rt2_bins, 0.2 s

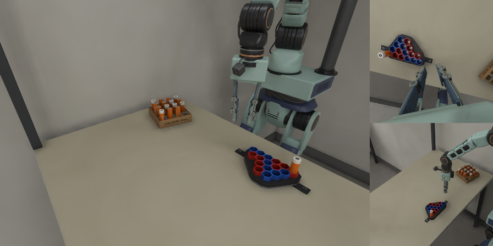R 461 117 144, 1 1 -100, 52 -85 0, 32. Base. Camera 978 472 462, -54 -68 -50, -78 62 0

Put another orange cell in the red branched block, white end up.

0 132 89 128 128 128 128 196 128 128 128
